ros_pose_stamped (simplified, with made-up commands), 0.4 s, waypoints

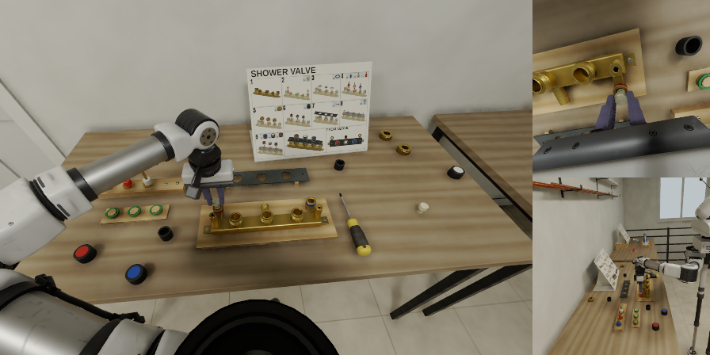R 635 88 75, 0 0 -100, -1 100 0, 20. Base. Head -6 47. Camera 250 -8 562, 68 -7 -73, -10 -100 0
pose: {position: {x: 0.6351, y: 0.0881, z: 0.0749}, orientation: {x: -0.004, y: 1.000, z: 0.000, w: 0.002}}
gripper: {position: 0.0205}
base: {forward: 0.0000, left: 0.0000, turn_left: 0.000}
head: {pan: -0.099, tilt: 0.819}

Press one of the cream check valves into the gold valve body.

pose: {position: {x: 0.6341, y: 0.0871, z: 0.0723}, orientation: {x: -0.004, y: 1.000, z: 0.000, w: 0.001}}
gripper: {position: 0.0104}
base: {forward: 0.0001, left: 0.0000, turn_left: 0.000}
